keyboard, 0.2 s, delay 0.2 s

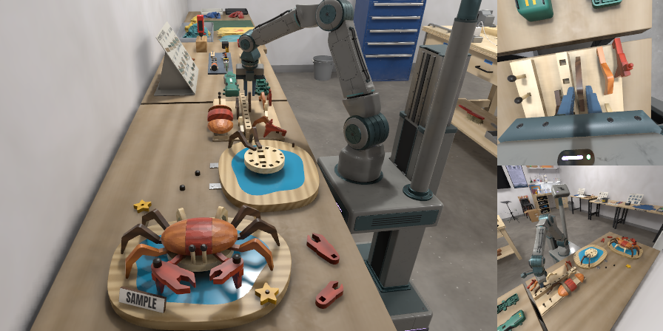R 6 518 1502, 0 98 20, 100 0 2, 20. Base. Camera 593, 0 50 86, 100 0 0

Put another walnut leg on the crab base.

> f1 w1
